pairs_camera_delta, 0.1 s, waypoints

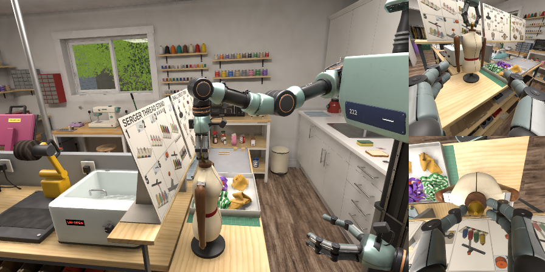R 0 69 782, 6 95 31, -15 31 -94, 33, tips 0 -26 145, 12 25 146, -12 25 146. L 310 247 584, -72 -17 67, 69 -23 68, 99, tips 0 59 146, 12 -58 147, -12 -58 147. Base. Camera 692, -4 -96 -29

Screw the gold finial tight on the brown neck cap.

R: position x=+0 y=+0 z=+0 rotation rx=-2.5 ry=-35.7 rz=-11.3 grip=-1 thumb thumb_x=+0 thumb_y=+0 thumb_z=+0 index index_x=+0 index_y=-1 index_z=+0 middle middle_x=+0 middle_y=+0 middle_z=+0 | L: position x=+0 y=+0 z=+0 rotation rx=-0.1 ry=+0.0 rz=+0.0 thumb thumb_x=+0 thumb_y=+0 thumb_z=+0 index index_x=+0 index_y=+0 index_z=+0 middle middle_x=+0 middle_y=+1 middle_z=+0 | base forward=+0 left=+0 turn_left=+0.0
